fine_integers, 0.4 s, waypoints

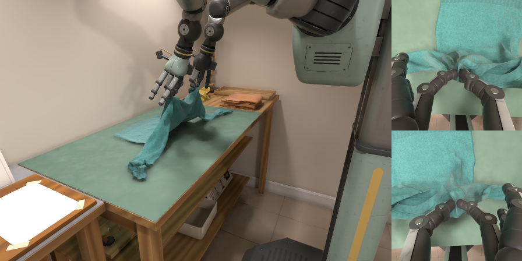R 537 -69 1011, 38 0 -93, 1 -100 0, 0, tips 0 -11 146, 23 78 145, 0 7 148, -23 77 145. L 537 109 1014, 37 0 -93, 0 -100 0, 0, tips 0 11 146, 23 -81 144, 0 -5 147, -23 -87 141. Base. Camera 34 819 1207, 46 -81 -36, -87 -49 -1
53727,-6940,101111,-30833,-86,-6006,0,0,-1100,14588,2303,7766,14523,0,663,14790,-2303,7732,14500,53678,10923,101425,30793,12,5979,0,0,1140,14594,2303,-8104,14417,0,-457,14686,-2303,-8692,14140,0,0,0

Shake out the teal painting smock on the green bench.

53218,-6919,100841,-30812,-293,-5984,0,0,2066,12607,2303,7828,14461,0,-3813,11227,-2303,7798,14511,53151,10972,101102,30771,-194,5956,0,0,-2099,12610,2303,-8068,14434,0,3678,11363,-2303,-8884,14008,9,12,4
